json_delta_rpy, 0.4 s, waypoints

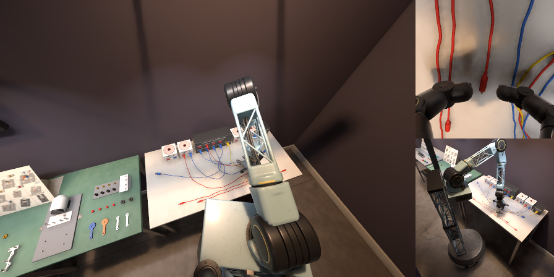R 521 -71 933, 9 -11 -99, 84 54 2, 31, tips 0 -28 157, 30 122 159, 0 26 160, -30 125 156. Base. Head 6 53. Camera 14 211 1993, 60 6 -80, 10 -100 0

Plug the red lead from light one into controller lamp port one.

{"arm": {"position": {"x": 0.4, "y": -1.0, "z": -4.1}, "rotation": {"roll": -1.3, "pitch": -1.4, "yaw": -0.3}, "thumb": {"thumb_x": 0.0, "thumb_y": 0.2, "thumb_z": 0.0}, "index": {"index_x": 0.0, "index_y": 2.9, "index_z": -2.7}, "middle": {"middle_x": 0.0, "middle_y": 0.6, "middle_z": 0.2}}, "base": {"forward": 0.2, "left": 0.0, "turn_left": 0.0}}
